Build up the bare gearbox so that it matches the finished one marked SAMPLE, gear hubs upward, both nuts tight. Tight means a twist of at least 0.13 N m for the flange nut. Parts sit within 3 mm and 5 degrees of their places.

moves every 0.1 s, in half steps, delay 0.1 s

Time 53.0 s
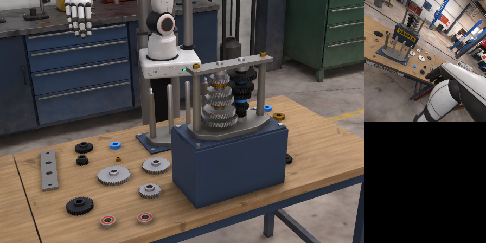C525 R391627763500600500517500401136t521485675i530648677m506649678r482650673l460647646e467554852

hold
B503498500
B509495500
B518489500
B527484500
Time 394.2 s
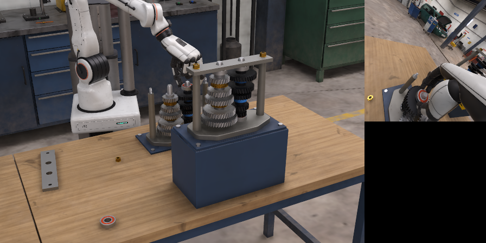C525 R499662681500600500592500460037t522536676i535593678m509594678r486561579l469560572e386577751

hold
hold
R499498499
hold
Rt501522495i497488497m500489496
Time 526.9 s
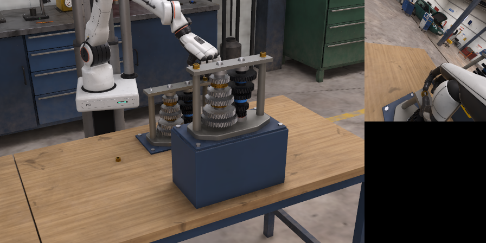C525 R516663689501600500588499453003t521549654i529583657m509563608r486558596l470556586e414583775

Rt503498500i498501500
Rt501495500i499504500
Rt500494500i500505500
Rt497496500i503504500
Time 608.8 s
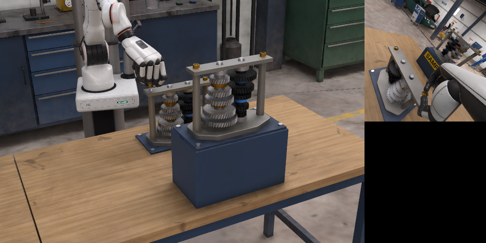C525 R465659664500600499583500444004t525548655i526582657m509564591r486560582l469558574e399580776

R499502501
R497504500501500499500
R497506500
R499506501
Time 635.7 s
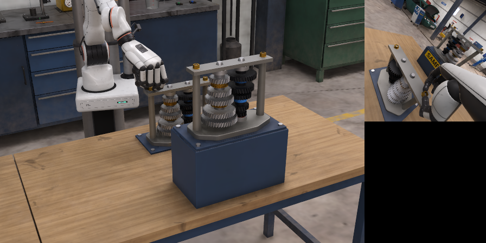C525 R465662664501600500583499444003t521548656i528582658m509564601r486558591l470557582e399580775

Rt503499499i499502499
Rt502496499i499505499
Rt500495499
Rt494497500i504502500
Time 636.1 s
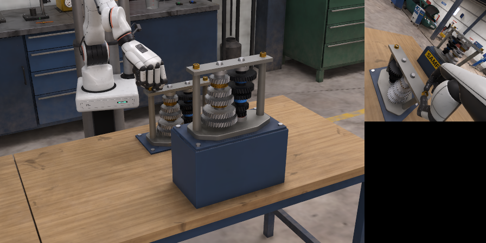C525 R465662664501600500583499444006t526546655i526584657m509564601r486558591l470557582e399580775

Rt488501500i510498500
Rt486506500i513495500
Rt489507500i509494500
Rt496507500i503494500
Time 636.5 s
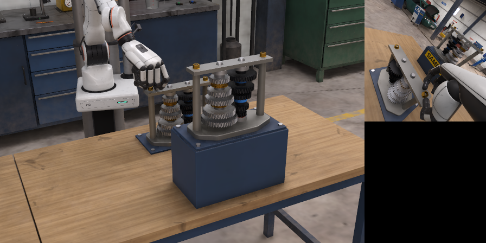C525 R465662664501600500583499444007t514546655i536584657m509564601r486558591l470557582e399580775

Rt502507500i498494499
Rt505507499i496493498
Rt506504499
Rt506503499i497497499
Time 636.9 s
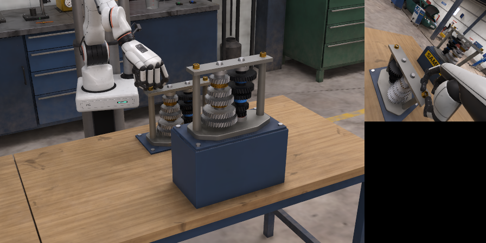C525 R465662664501600500583499444000t511553655i538577656m509564601r486558591l470557582e399580775

R499500501t506502498i496498498
Rt507502498i495498498
Rt508502498i495498498
Rt509503498i494498498
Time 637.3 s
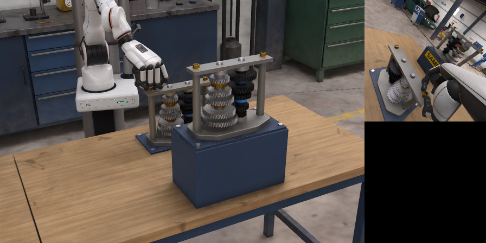C525 R465662664501600500583499444000t514550655i535579657m509564601r486558591l470557582e399580775

Rt508503498i494498498
Rt508504498i495497498
Rt507505498
Rt504499500i499501500
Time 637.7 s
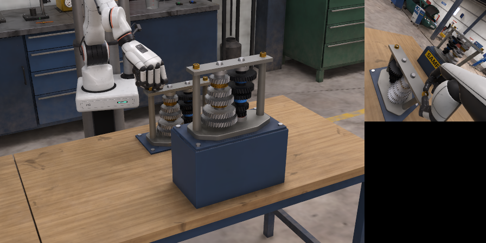C525 R465662664501600501583499444003t522548655i527581657m509564601r486558591l470557582e399580775

Rt502497500i499504500
Rt501495500i499505500
Rt497497499i502504499
R497498503t491500500i508501500
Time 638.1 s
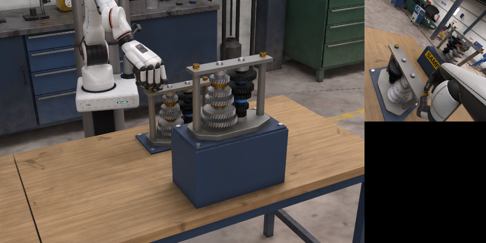C525 R465662664501600500583499444008t526545655i525585657m509564601r486558591l470557582e399580775

Rt486504500i513496500
Rt486507500i511494500
Rt493507500i506494500
Rt500506499i500494499
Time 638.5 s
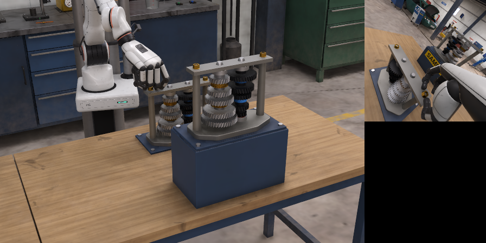C525 R465662664501600500583499444004t512547655i539583657m509564601r486558591l470557582e399580775

Rt505506499i496493498
Rt505506499i495494498
Rt505504499i497497499
Rt506503499i497497499
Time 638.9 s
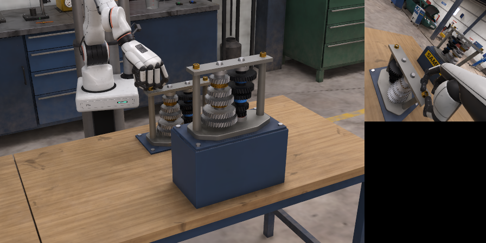C525 R465662664501600500583499444000t511553655i538577656m509564601r486558591l470557582e399580775

Rt507502498i496498498
Rt507501498i495499498
Rt508502498i494499498
Rt509502498i494498498
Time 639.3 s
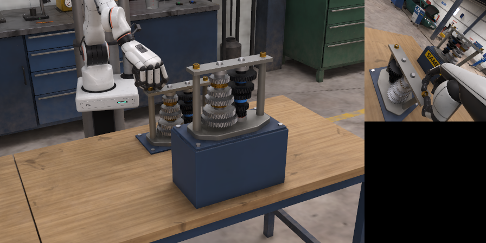C525 R464662664501600500583499444000t515551655i534579657m509564601r486558591l470557582e399580775

Rt509503498i495497498
Rt508504498i497496498
hold
Rt502498500i498503500
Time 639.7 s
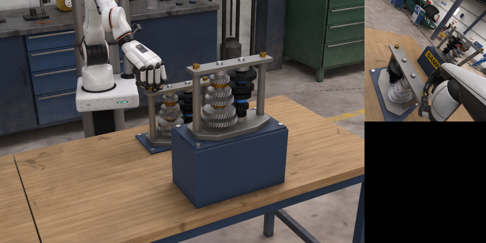C525 R465662664501600501583499444003t524548655i527582657m509564601r486558591l470557582e399580775

Rt501495500i498505500
Rt499496500i500505500
Rt494498500i506502500
Rt488502500i512498500
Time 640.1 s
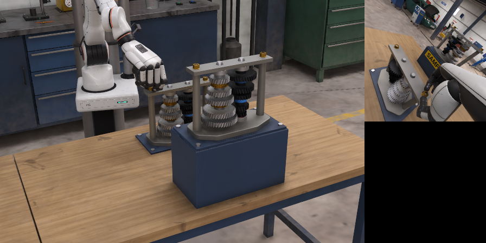C525 R465662664501600500583499444009t526544655i525586657m509564601r486558591l470557582e399580775

Rt486506500i513494500
Rt490507500i508494500
Rt497507499i502494499
Rt503507499i497494498
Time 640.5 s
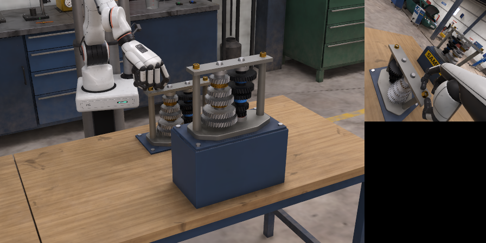C525 R465662664501600500583499444002t510549655i540581657m509564601r486558591l470557582e399580775

Rt505506499i495493498
Rt505504499i496496499
Rt506503499
Rt506502498i496498498
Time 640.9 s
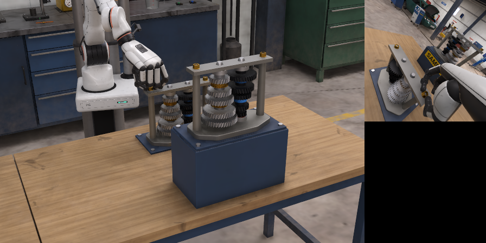C525 R465662664501600500583499444000t511553655i537577657m509564601r486558591l470557582e399580775

Rt507502498i495498498
Rt508502498i494498498
Rt509503498i495498497
Rt509503498i495497498
